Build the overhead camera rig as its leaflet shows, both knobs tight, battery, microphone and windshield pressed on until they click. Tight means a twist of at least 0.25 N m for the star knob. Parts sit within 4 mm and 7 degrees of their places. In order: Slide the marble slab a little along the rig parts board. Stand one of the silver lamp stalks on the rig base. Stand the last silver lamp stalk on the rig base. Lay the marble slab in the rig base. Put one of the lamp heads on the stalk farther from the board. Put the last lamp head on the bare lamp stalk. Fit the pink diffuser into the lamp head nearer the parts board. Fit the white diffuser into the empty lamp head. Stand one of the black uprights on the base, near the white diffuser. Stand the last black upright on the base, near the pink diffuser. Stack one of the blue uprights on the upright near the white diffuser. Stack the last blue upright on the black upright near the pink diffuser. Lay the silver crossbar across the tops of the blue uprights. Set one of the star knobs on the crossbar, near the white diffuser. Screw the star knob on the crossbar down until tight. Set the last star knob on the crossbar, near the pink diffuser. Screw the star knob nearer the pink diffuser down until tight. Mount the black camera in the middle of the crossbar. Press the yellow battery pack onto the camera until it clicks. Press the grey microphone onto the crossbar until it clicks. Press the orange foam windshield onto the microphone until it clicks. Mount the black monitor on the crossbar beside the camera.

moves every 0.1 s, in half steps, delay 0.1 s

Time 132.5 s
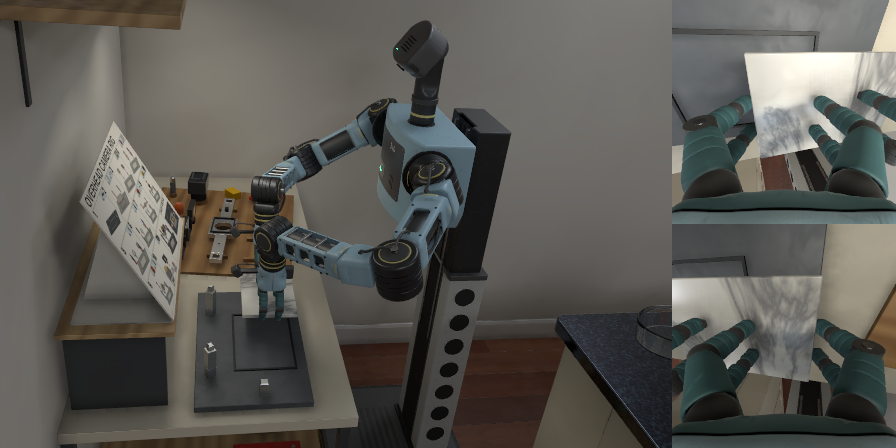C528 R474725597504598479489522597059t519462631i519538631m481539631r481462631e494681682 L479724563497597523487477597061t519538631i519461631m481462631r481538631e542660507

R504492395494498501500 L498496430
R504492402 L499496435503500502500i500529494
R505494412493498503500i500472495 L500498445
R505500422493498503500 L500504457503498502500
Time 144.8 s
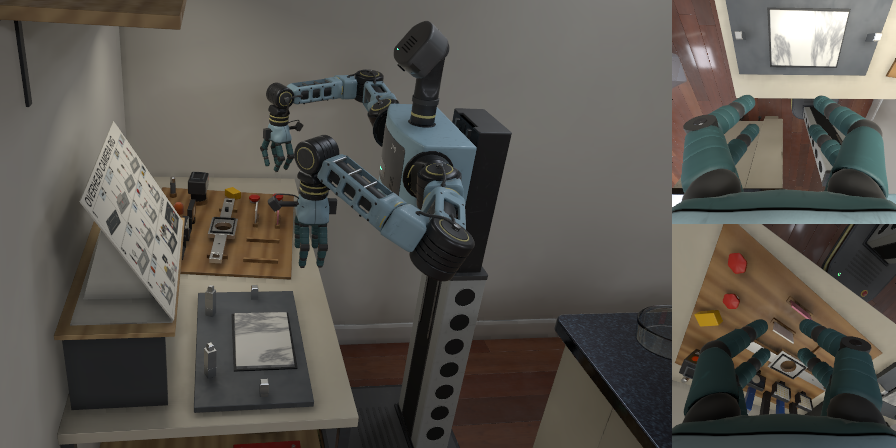C528 R473699720500600500562500422032t519476631i519524631m481524631r481476631e542640753 L499674543500600500486500599060t519538631i519462631m481463631r481538631e558644501

hold
B499501505
B496502518
B492504536
R505496496 B488506552
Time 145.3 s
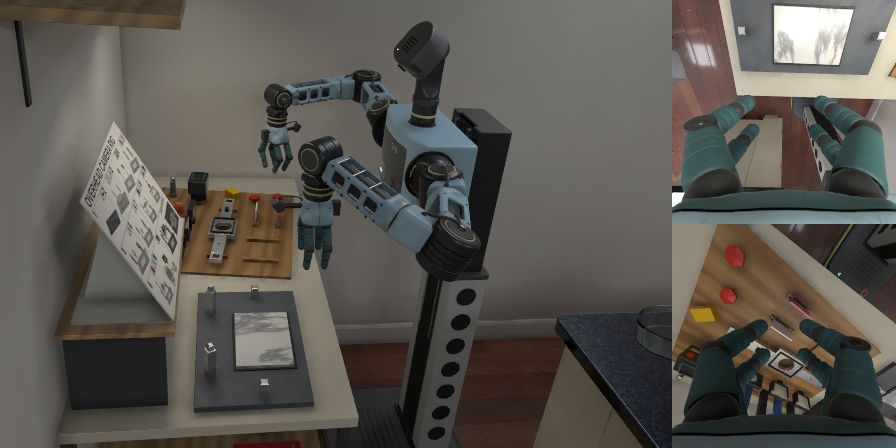C528 R471700717501600500565499424032t519476631i519524631m481524631r481476631e540640752 L502674540500600500482500598060t519538631i519462631m481463631r481538631e561644500

B486507561
B486507563
B488506556
B491505542
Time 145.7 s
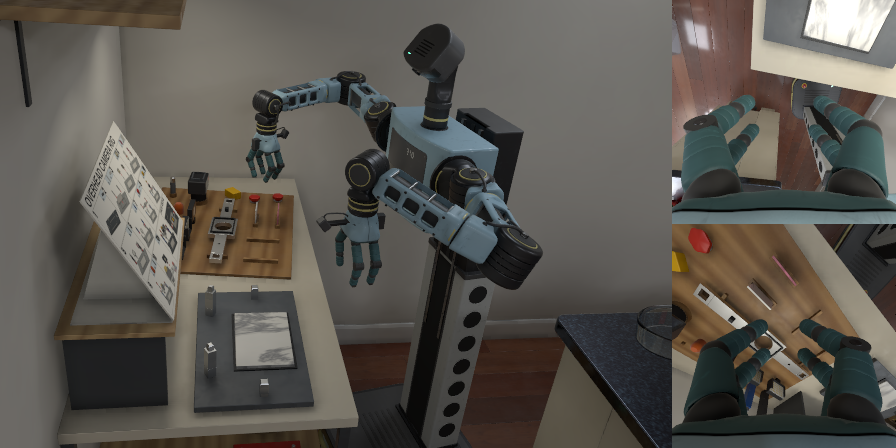C528 R464699695500600500577500436032t519476631i519524631m481524631r481476631e526640743 L526674526500600500466500594060t519538631i519462631m481463631r481538631e588644498

B495502524
B498501513
B498502519
B496504536
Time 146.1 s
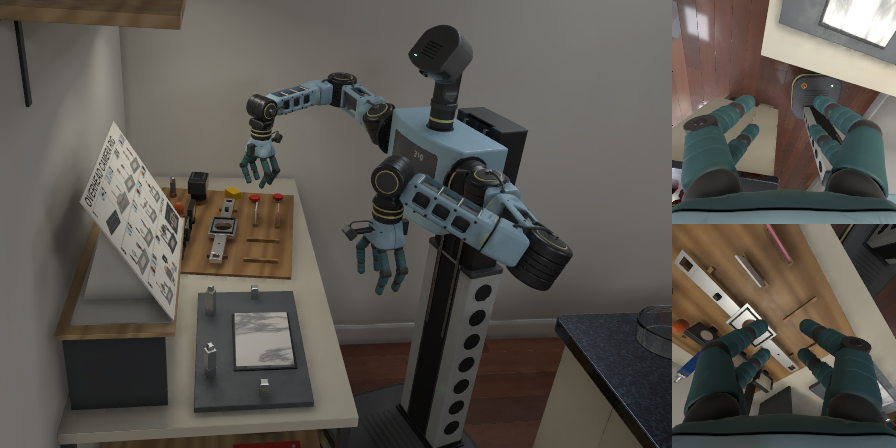C528 R461699686500600500581500442032t519476631i519524631m481524631r481476631e519640737 L534674522500600500459500591060t519538631i519462631m481463631r481538631e602644498

B494506553
B493507562
B492507564
B493506559
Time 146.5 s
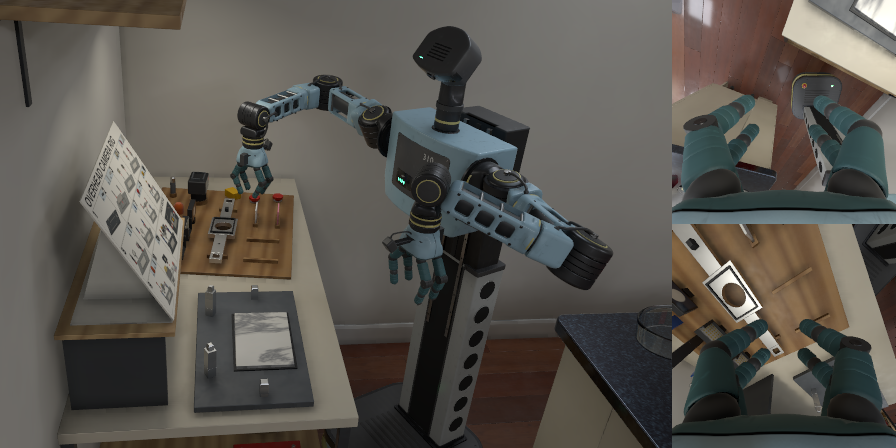C528 R457699665500600500589500455032t519476631i519524631m481524631r481476631e508640726 L555674514500600500446500584060t519538631i519462631m481463631r481538631e622644500

B494505547
B497503529
B499502514
B500501514
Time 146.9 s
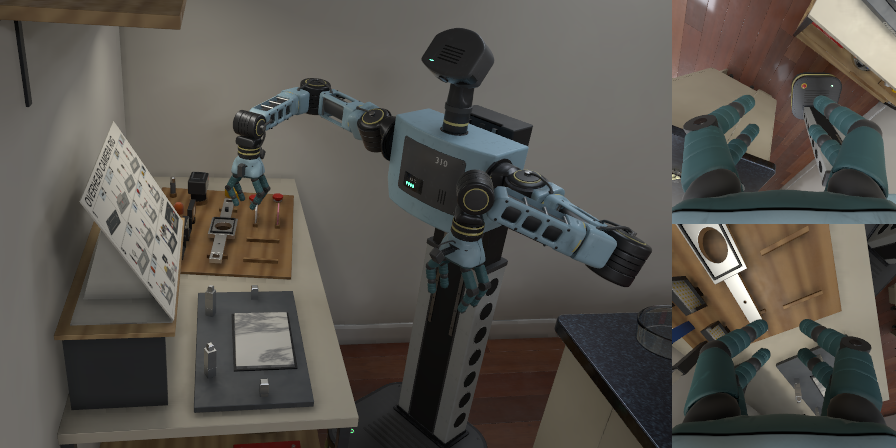C528 R457699649500600500594500465032t519476631i519524631m481524631r481476631e498640714 L571674511500600500436500577060t519538631i519462631m481463631r481538631e642644506

B500501528
B501502545
B501503559
B501504568
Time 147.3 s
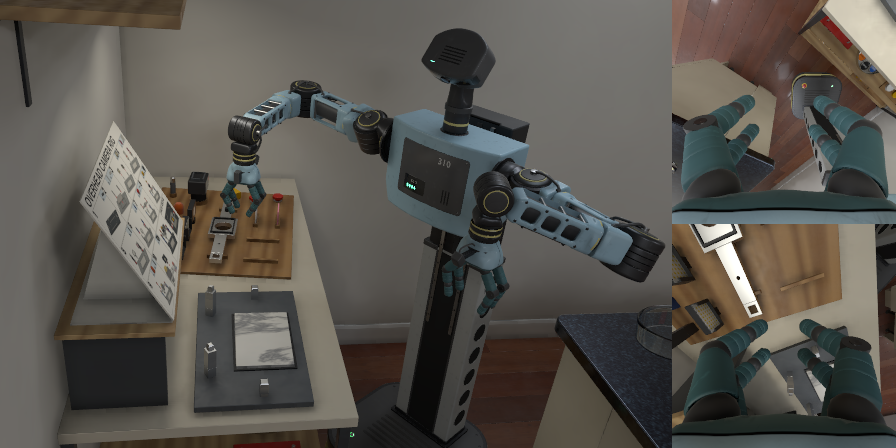C528 R455699636501600500597499474032t519476631i519524631m481524631r481476631e492640706 L581674509500600500430500571060t519538631i519462631m481463631r481538631e651644509

B501504572
B501504569
B501503562
B501503552
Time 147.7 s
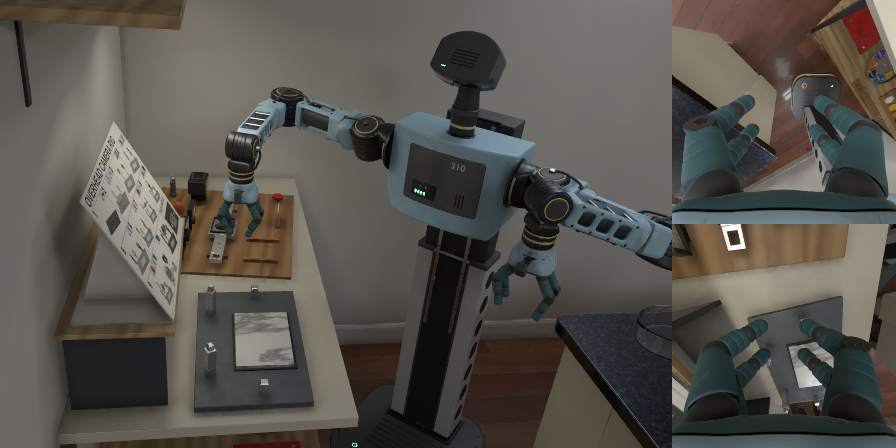C528 R456699610500600500600500492032t519476631i519524631m481524631r481476631e479640683 L603674507500600500418500557060t519538631i519462631m481463631r481538631e674644522

B501502537
B500501519
hold
hold
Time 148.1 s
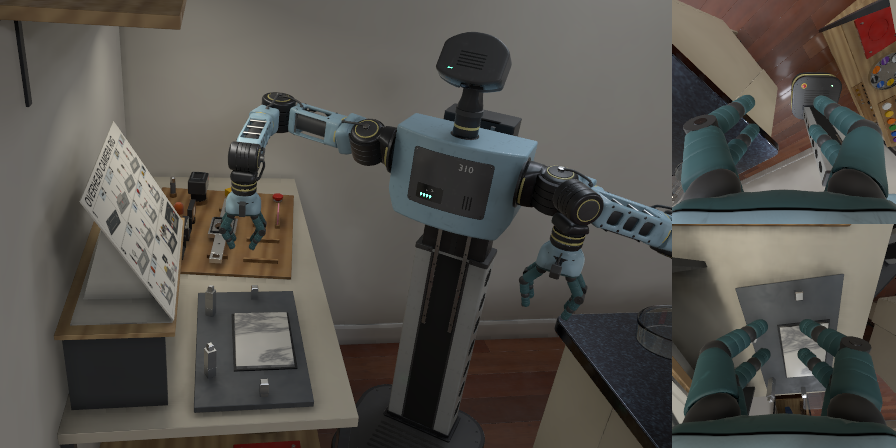C528 R459699594500600500600500503032t519476631i519524631m481524631r481476631e474640669 L617674508500600500412500548060t519538631i519462631m481463631r481538631e686644531

hold
hold
hold
hold
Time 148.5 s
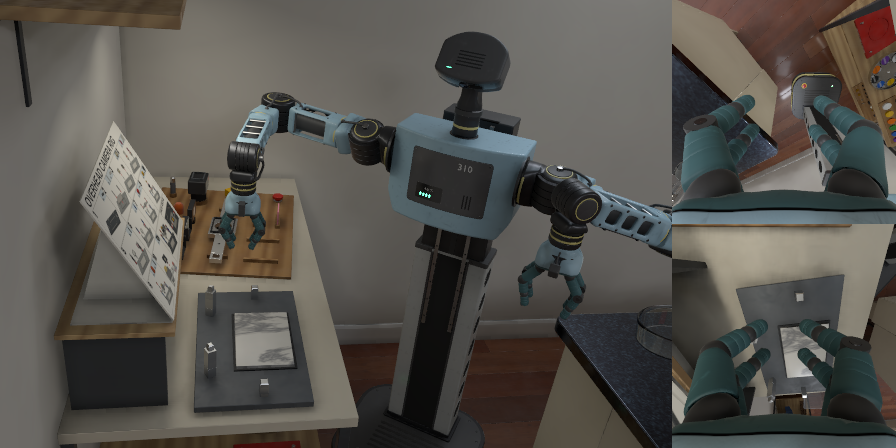C528 R459699594500600500600500503032t519476631i519524631m481524631r481476631e474640669 L617674508500600500412500548060t519538631i519462631m481463631r481538631e686644531

hold
R493500510
R486500522
R474502536
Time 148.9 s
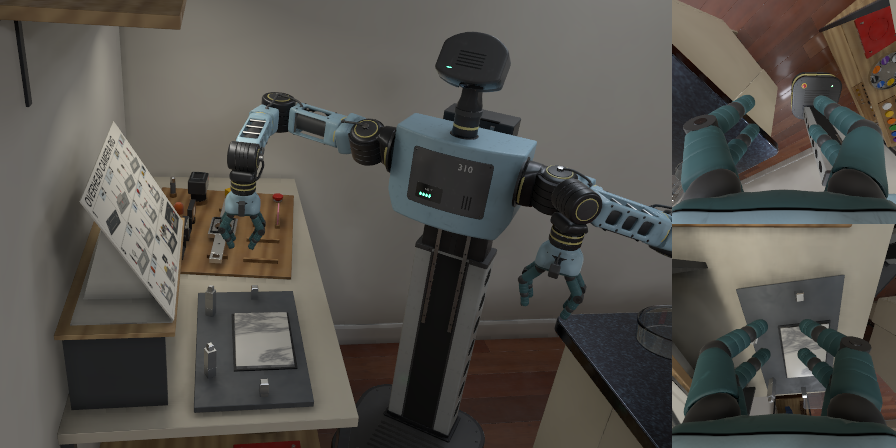C528 R458699595500600500600500503032t519476631i519524631m481524631r481476631e474640669 L617674508500600500412500548060t519538631i519462631m481463631r481538631e686644531

R464504548
R452506562
R443506573
R438508581
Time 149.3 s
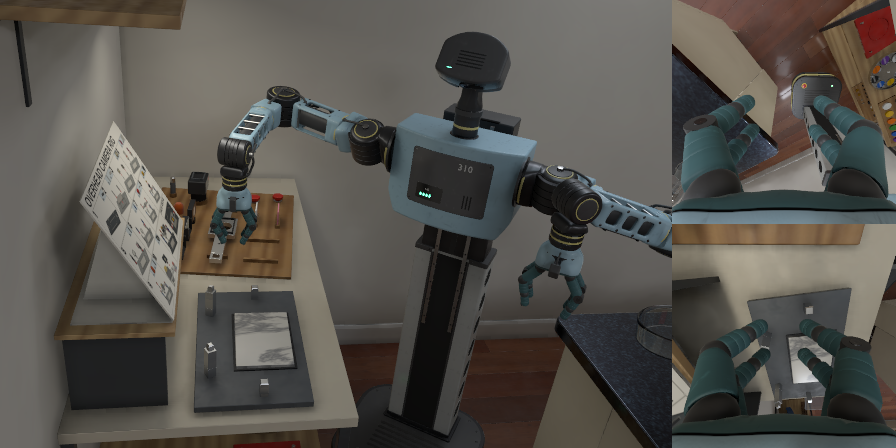C528 R452700603501600500600499503032t519476631i519524631m481524631r481476631e477637674 L617674508500600500412500548060t519538631i519462631m481463631r481538631e686644531

R434508583
R432510587
R430510588
R430512588e515496514
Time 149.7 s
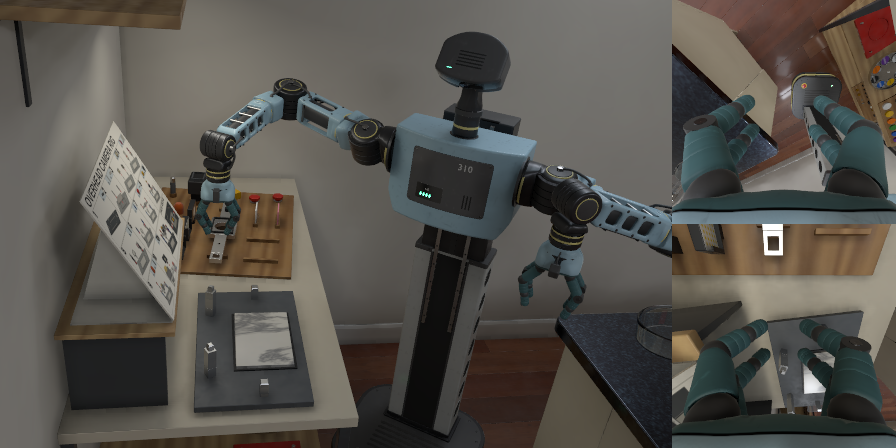C528 R440702616501600500600499503032t519476631i519524631m481524631r481476631e481633679 L617674508500600500412500548060t519538631i519462631m481463631r481538631e686644531

R430514586
R434518579501502503500
R439522572
R446526560
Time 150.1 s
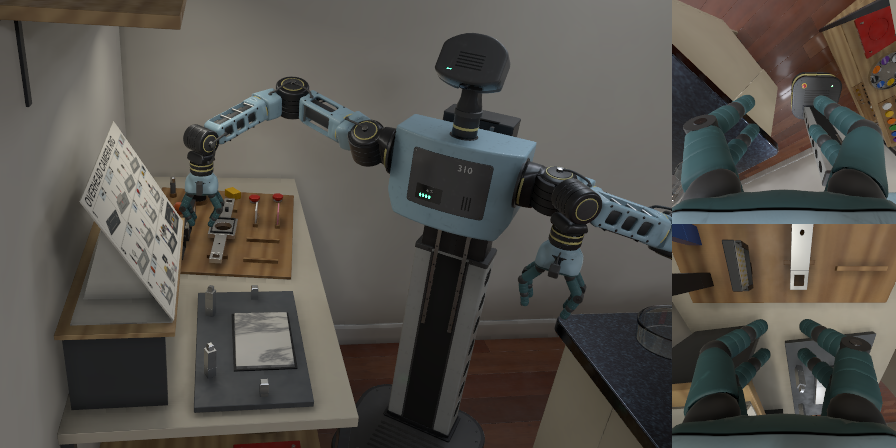C528 R428705630501600500600499503032t519476631i519524631m481524631r481476631e483633681 L617674509500600500412500548060t519538631i519462631m481463631r481538631e685644530

R452530552t500501500
R457534544502500501500
R460538539
R462544533
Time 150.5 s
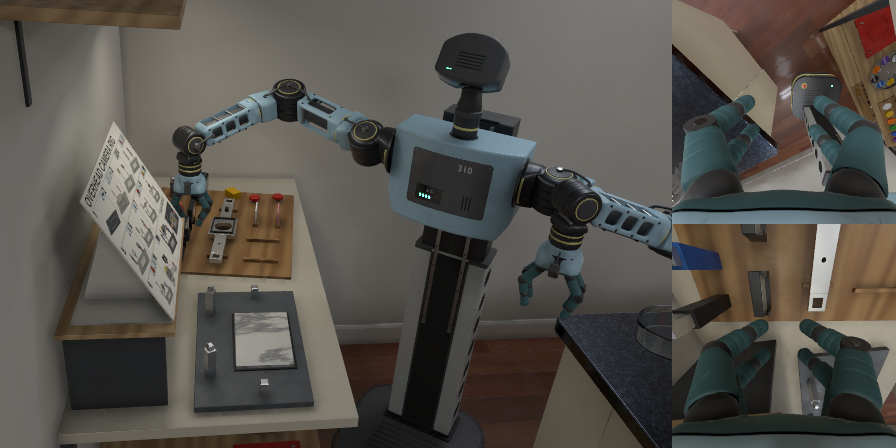C528 R419710639501600500600499502031t519476631i519524631m481524631r481476631e481634679 L616674508500600500412500548060t519538631i519462631m481463631r481538631e685644530

R464546529t500501500i500499500m500499500r500502500
R466548526r500501500
R468546524
R472540520
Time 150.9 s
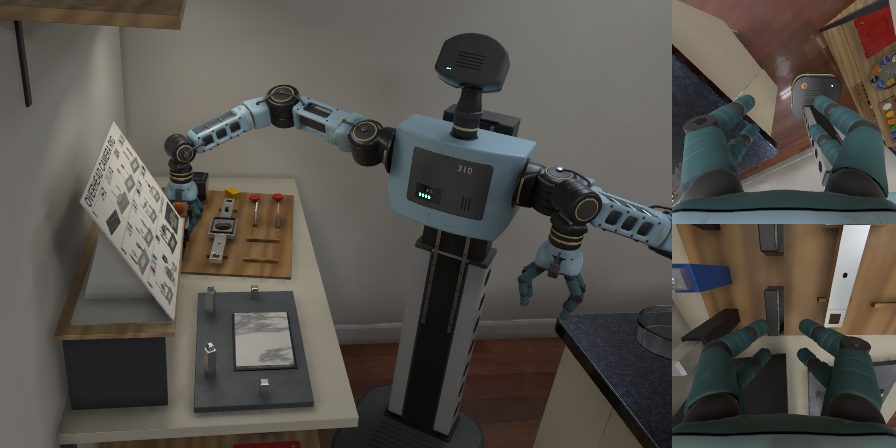C528 R412718644501600500600499502030t519477631i519523631m481523631r481477631e478638675 L616674508500600500412500548060t519538631i519462631m481463631r481538631e685644530

R480530516t500499500
R489518510
hold
hold
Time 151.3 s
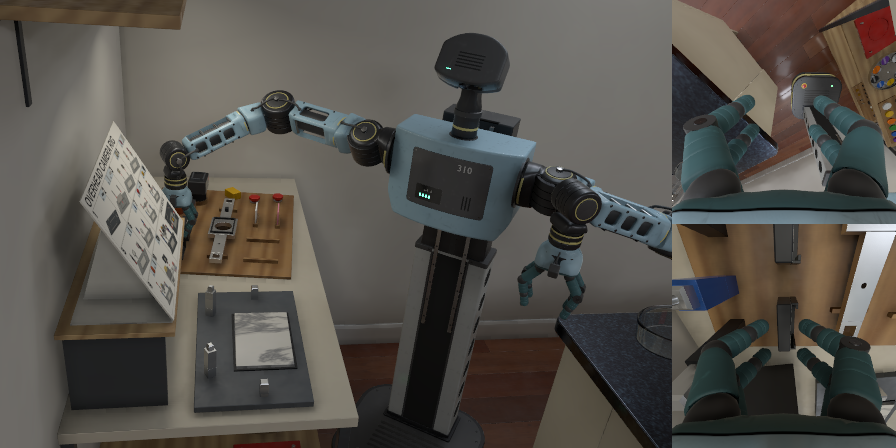C528 R409724646501600500600499502030t519477631i519523631m481523631r481477631e475641672 L616674509500600500412500548060t519538631i519462631m481463631r481538631e685644530

hold
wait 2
R503506499
R504514498
R504522498
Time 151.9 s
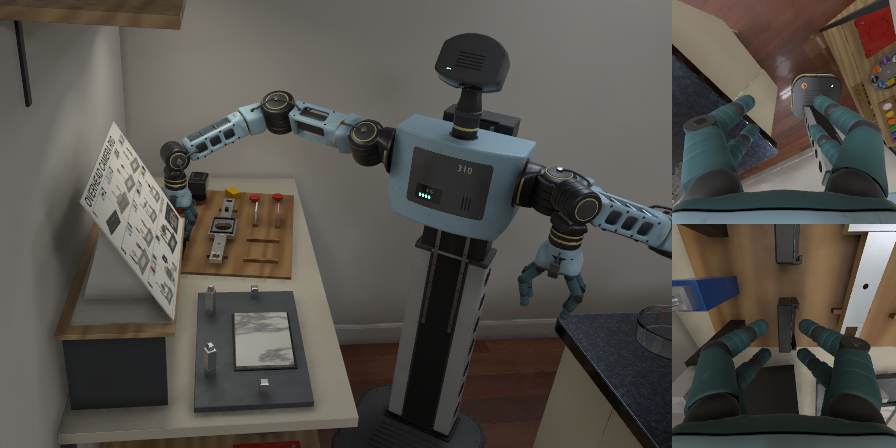C528 R409724646500600500600500502030t519476631i519523631m481523631r481477631e475641672 L616674509500600500412500548060t519538631i519462631m481463631r481538631e685644530

R504524501
R504526501
R504526501
R503524499
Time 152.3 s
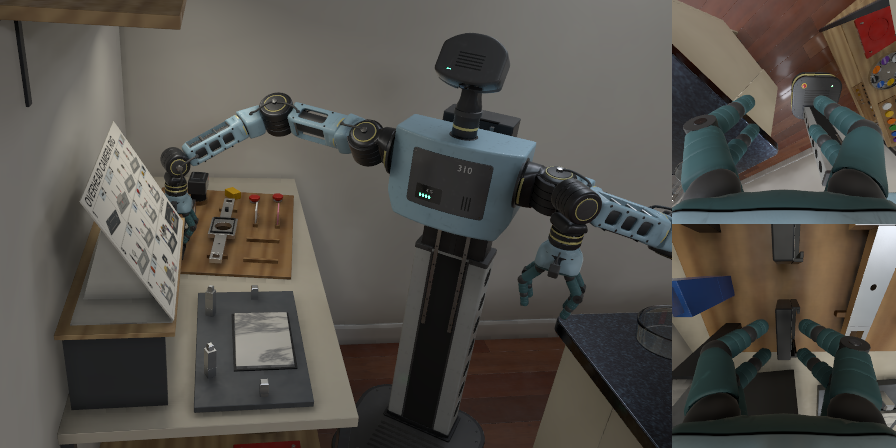C528 R409729646500600500600500502030t519476631i519523631m481523631r481477631e475642671 L616674508500600500412500548060t519538631i519462631m481463631r481538631e685644530

R502520501
R502514501
hold
hold
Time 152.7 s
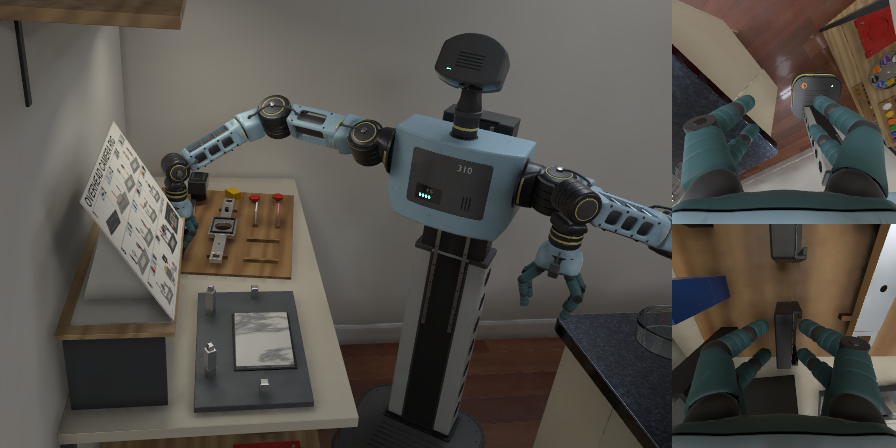C528 R409732646500600500600500502030t519476631i519523631m481523631r481477631e474644670 L616674508500600500412500548060t519538631i519462631m481463631r481538631e685644530

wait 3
Rt500512500i500489500m500489500r500512500
hold
Rt500509500i500492500m500492500r500508500
Rt500506497i500490497m500491497r500510496
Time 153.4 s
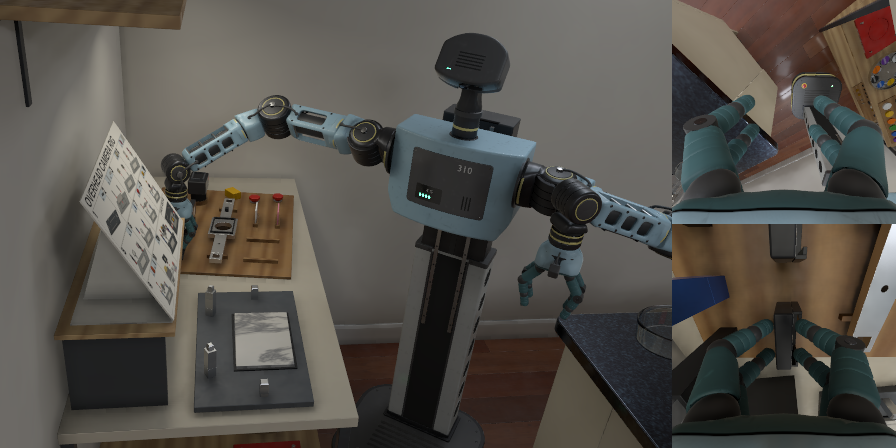C528 R409732646500600500600500502016t519484632i519517631m481517631r481484631e474644670 L616674508500600500412500548060t519538631i519462631m481463631r481538631e685644530

Rt500515492i500477488m500477488r500523488
Rt500523487i500465479m500466479r500534479
Rt500523487i500465477m500465477r500534478
hold
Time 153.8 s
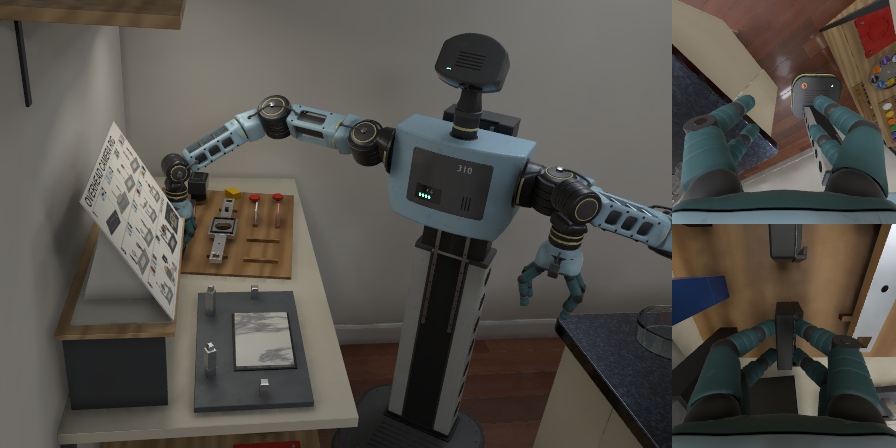C528 R409732646500600500600500502011t519487630i519515631m481514630r481487630e474644669 L616674509500600500412500548060t519538631i519462631m481463631r481538631e685644530

Ri500465477
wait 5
R503496499
hold
hold
hold
R503484502
R503472502
R503458502
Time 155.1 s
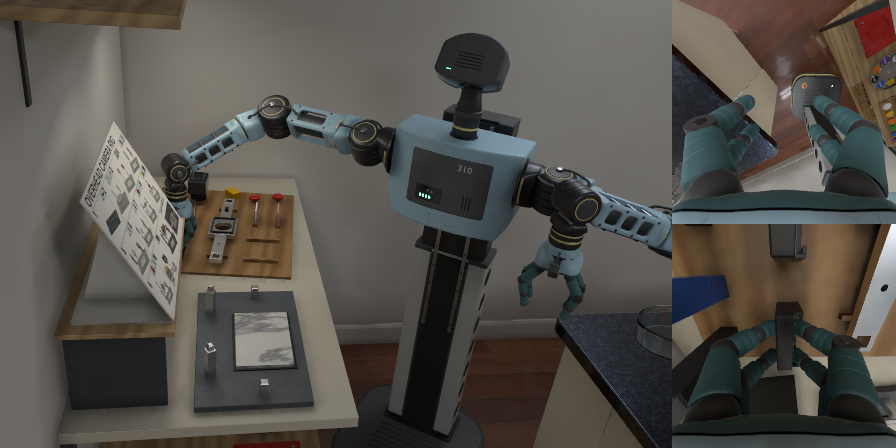C528 R409732646500600500600500502011t519487630i519514630m481514630r481487630e474643670 L616674509500600500412500548060t519538631i519462631m481463631r481538631e685644530

R507450500
R520448499
R537450495
R558450492t500521489e535466545
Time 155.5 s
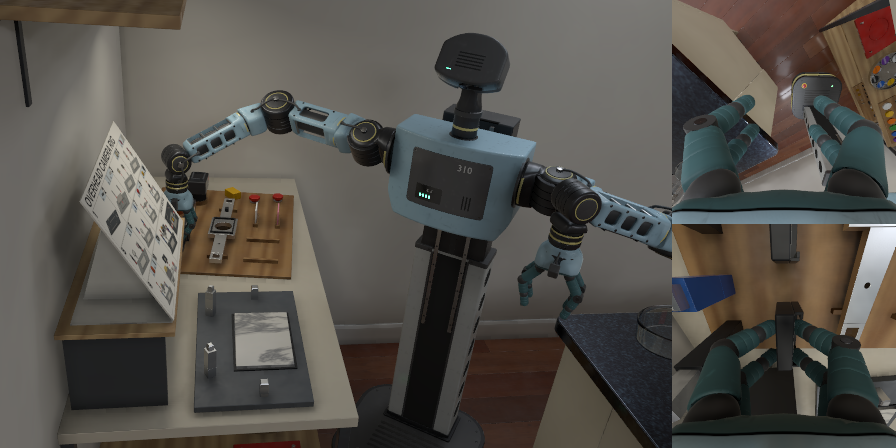C528 R410725646500600500600500502011t519487630i519514630m481514630r481487630e476640673 L616674509500600500412500548060t519538631i519462631m481463631r481538631e685644530

R574448489
R587446483
R593446475
R592450457498496499500
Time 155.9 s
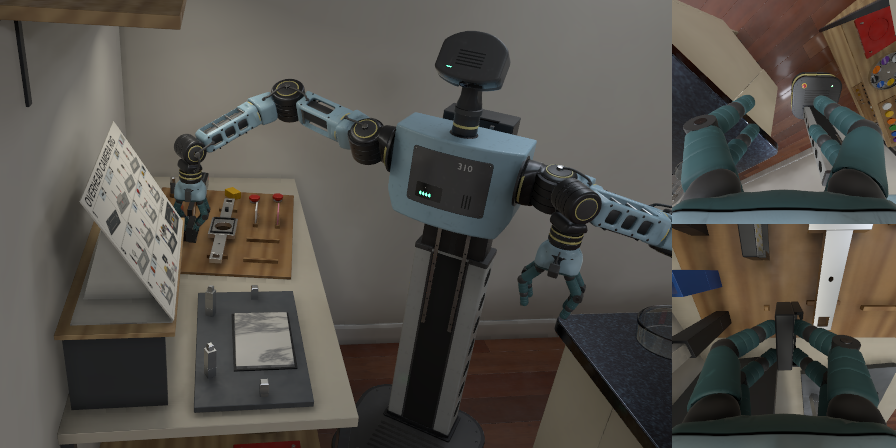C528 R420716644499600501600501502011t519487630i519514630m481514630r481487630e482634681 L616674509500600500412500548060t519538631i519462631m481463631r481538631e686643531

R586456441499490497500
R574464424499484497500
R563474410499480497500
R553480401499478497500
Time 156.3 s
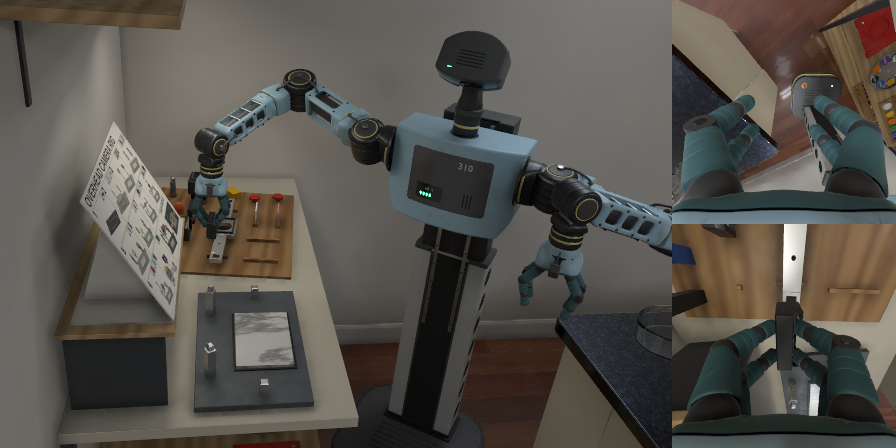C528 R435708636499600501600501507011t519487630i519514630m481514630r481487630e488628685 L617674508500600500412500548060t519538631i519462631m481463631r481538631e686643531

R546486396498476499500
R544486395498476499500e460532467
R542486396498478499500
R542484396500478500500
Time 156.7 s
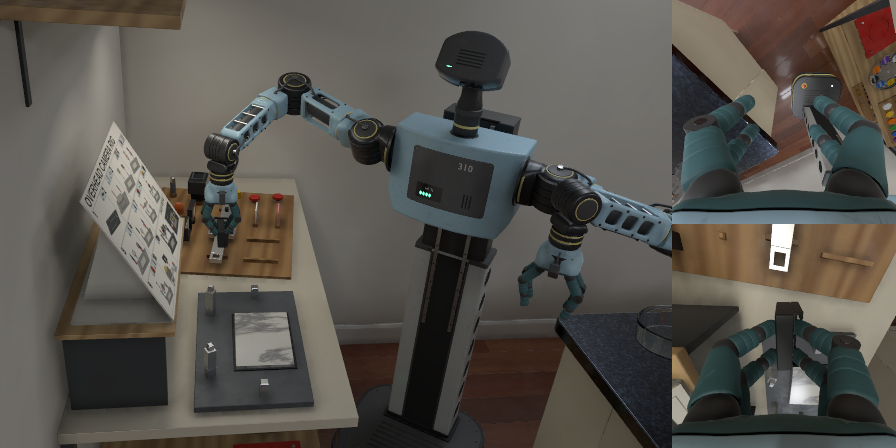C528 R443706619500600501598500520011t519487630i519514630m481514630r481487630e483631681 L616674508500600500412500548060t519538631i519462631m481463631r481538631e686643531

R540486395500478500500
R537488393500476500500
R533490390498476499500
R529492390498476499500
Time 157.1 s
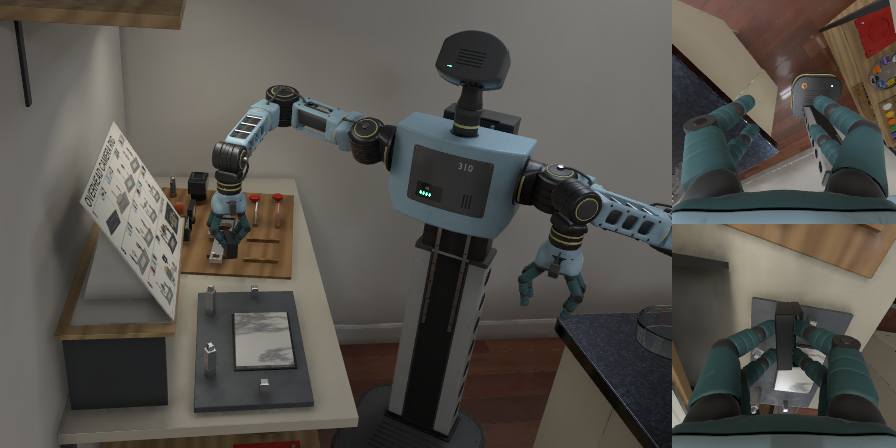C528 R450703601500600501595500533011t519487630i519514630m481514630r481487630e475638672 L617674508500600500412500548060t519538631i519462631m481463631r481538631e686643531

R525494392497478501500
R521496399499482502500
R516496406499486502500
R514498413
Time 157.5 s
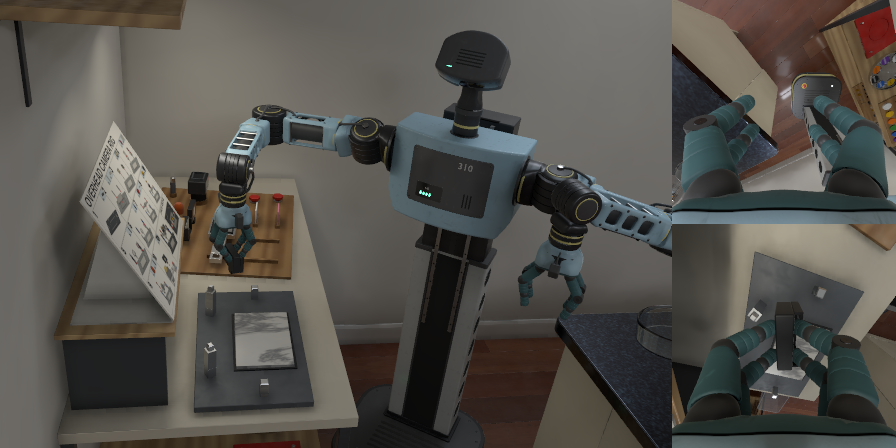C528 R454703582500600501589500545011t519487630i519514630m481514630r481487630e469647657 L616674508500600500412500548060t519538631i519462631m481463631r481538631e686643531

R511498417498494499500
R509500417497496501500
R504502417499496502500
R502504416499496502500
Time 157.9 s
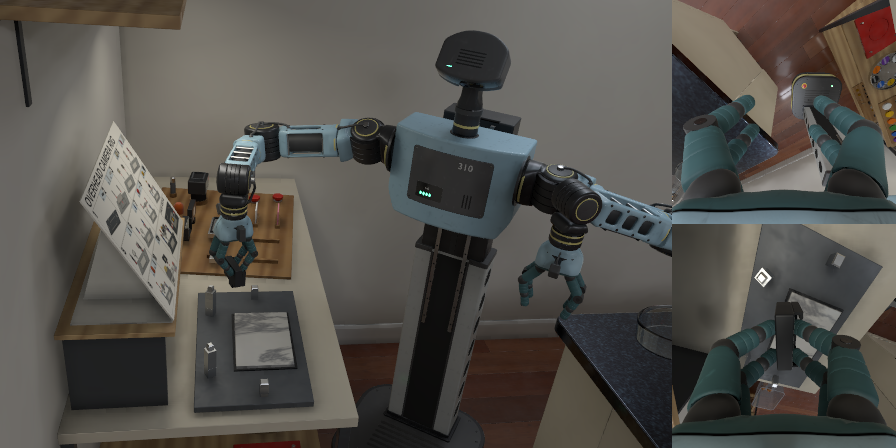C528 R456702567500600501587499549011t519487630i519514630m481514630r481487630e466653643 L617674508500600500412500548060t519538631i519462631m481463631r481538631e686643531

R498504415499496502500
R495504416499496502500
R493506419499496502500
R493506419499496502500
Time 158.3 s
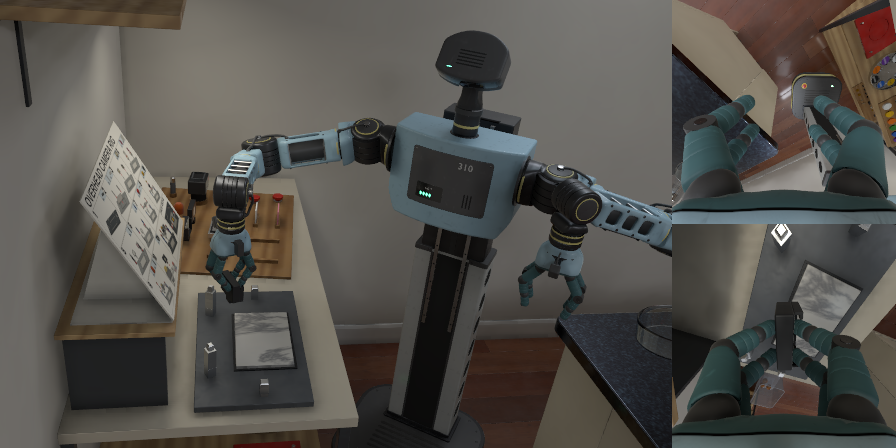C528 R456703553500600501586499551011t519487630i519514630m481514630r481487630e467657628 L617674508500600500412500548060t519538631i519462631m481463631r481538631e686643531

R493506419499496502500
R493506416499494502500
R491508418
R491508422498496503500
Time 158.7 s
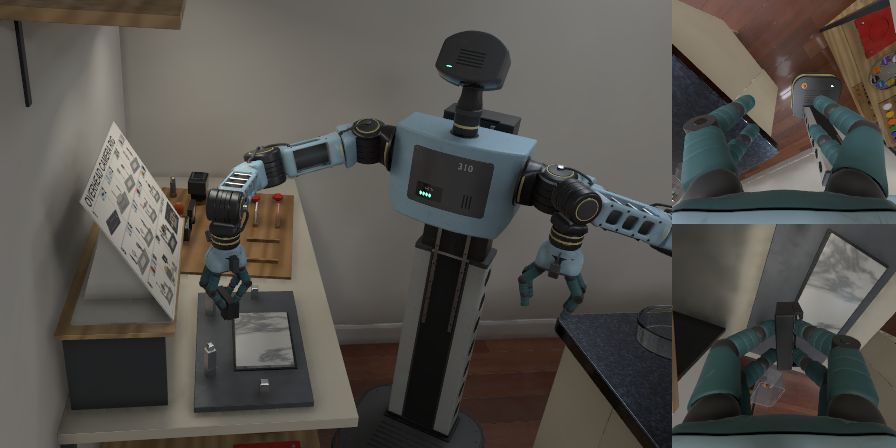C528 R455705538501600501585499553011t519487630i519514630m481514630r481487630e471658613 L617674508500600500412500548060t519538631i519462631m481463631r481538631e686643531

R493506431
R493504445496498502500t500520490i500465476m500465477r500534478
R495502461497498501500
R497500479
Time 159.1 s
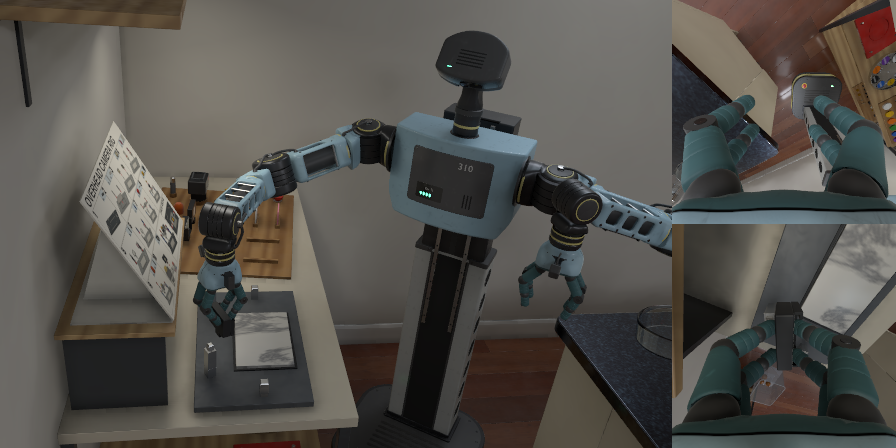C528 R454706526500600501584499555011t519487630i519514630m481514630r481487630e478656598 L617674508500600500412500548060t519538631i519462631m481463631r481538631e686643531

hold
hold
R499498502499500502500
hold
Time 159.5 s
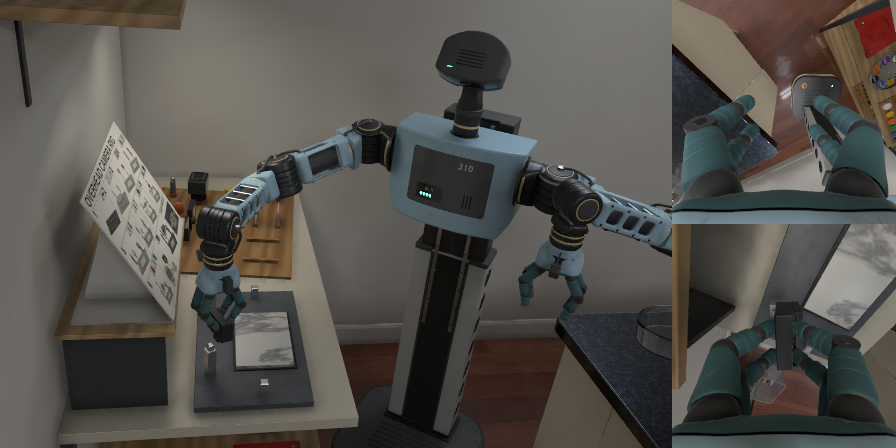C528 R454706523500600500583499555011t519487630i519514630m481514630r481487630e480655595 L617674508500600500412500548060t519538631i519462631m481463631r481538631e686643531

hold
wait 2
R501500506
R500500507
hold
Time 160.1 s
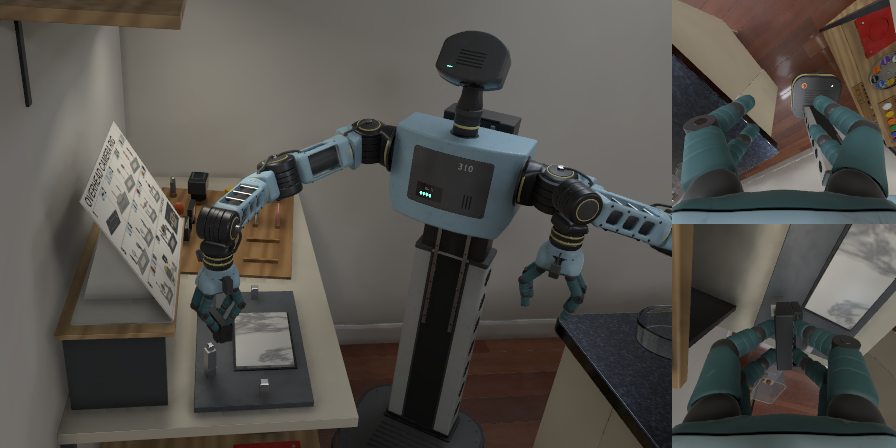C528 R454706522500600500583500555011t519487630i519514630m481514630r481487630e480655595 L617674508500600500412500548060t519538631i519462631m481463631r481538631e686643531

hold
hold
R493500503
R487502501
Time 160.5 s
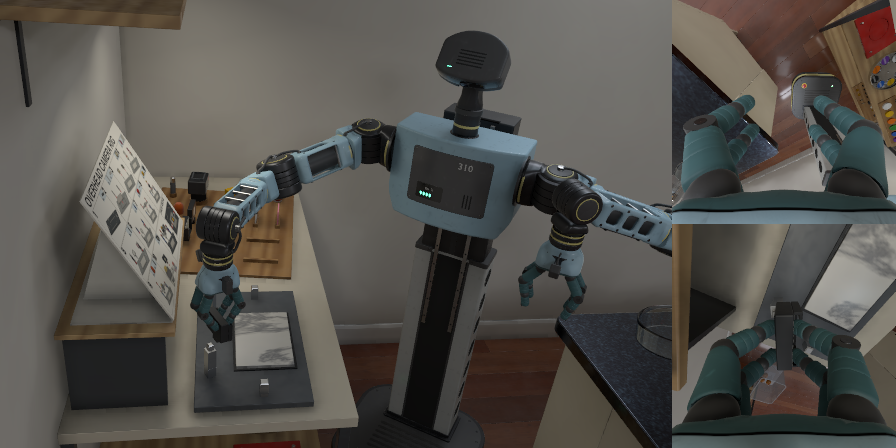C528 R454707523500600500583500555011t519487630i519514630m481514630r481487630e480655595 L617674508500600500412500548060t519538631i519462631m481463631r481538631e686643531

R483504501
R483504501499498497500
R483504501
R484504502
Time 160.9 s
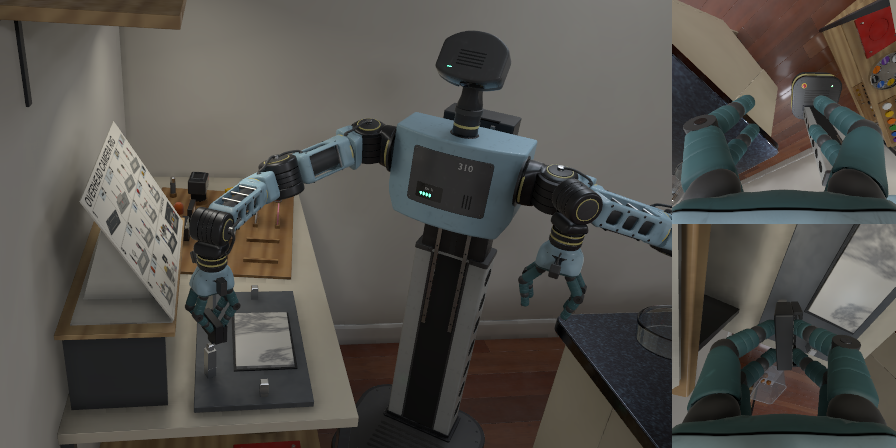C528 R451707522501600500583499556011t519487630i519514630m481514630r481487630e481654593 L617674508500600500412500548060t519538631i519462631m481463631r481538631e686643531

R492506502
R496506502
hold
R501502503
